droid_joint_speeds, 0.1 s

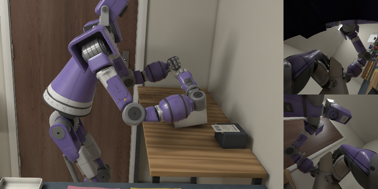R joints 52 23 -19 82 134 -84 -101, 456 -32 237, 5 95 -32, -43 31 85, 42, tips 15 18 124, 21 75 125, 4 75 125, -12 76 121. L joints 41 20 8 90 125 -94 -92, 441 133 236, 22 -92 -31, 37 38 -85, 41, tips 14 -18 124, 22 -74 125, 4 -75 126, -13 -76 122. Torso joints 475. Base. Camera 222 -1705 748, 2 94 -33, 100 0 6

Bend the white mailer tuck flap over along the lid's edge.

[0.01, 0.00, -0.01, -0.02, 0.03, 0.07, 0.21, 0.56, 0.000, 0.000, 0.000, 0.000, 0.000, 0.000, 0.000, 0.000, 0.000, 0.000, 0.000, 0.000, 0.01, 0.04, -0.04, 0.00, 0.00, 0.10, 0.26, 0.57, 0.011, 0.001, 0.003, -0.001, -0.009, 0.003, 0.000, 0.000, 0.000, 0.000, 0.000, 0.000, 0.000, 0.000, 0.000, 0.00]
